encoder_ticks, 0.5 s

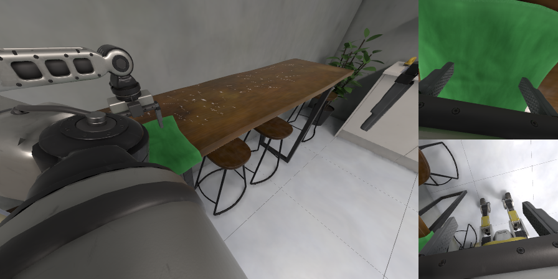R joints 105 7 -70 81 -77 114 -101, 404 13 357, 0 0 -100, 0 -100 0, 110. L joints 74 141 -77 129 101 -84 79, 121 501 193, 0 0 -100, 100 -1 0, 110. Torso joints 466. Base. Head 55 42. Camera 88 69 486, 43 61 -67, 82 -57 0
3246,2130,1256,2969,1168,3342,901,110,2888,3648,1175,3511,3202,1089,2941,110,466,0,0,2048,2674,2525

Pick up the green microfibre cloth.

3246,2130,1256,2969,1168,3342,901,110,2888,3646,1149,3515,3186,1110,2943,110,466,0,0,2048,2673,2525
